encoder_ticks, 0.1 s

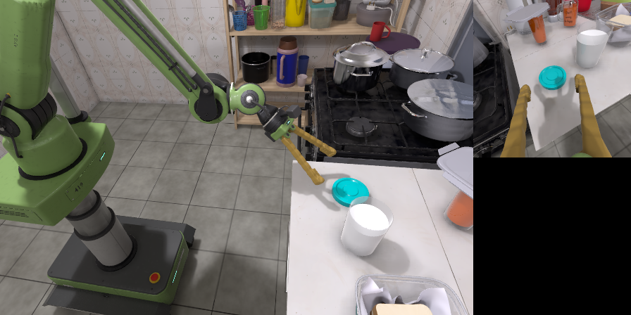R joints -6 34 146 -31 42 -141, 877 -6 75, 77 -27 -58, -32 -95 0, 96. Torso joints 235. Camera 774 -527 594, -17 70 -69, 98 17 -7
1985,2436,3710,1697,2521,441,96,235

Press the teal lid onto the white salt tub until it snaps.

1985,2438,3711,1697,2521,441,96,235
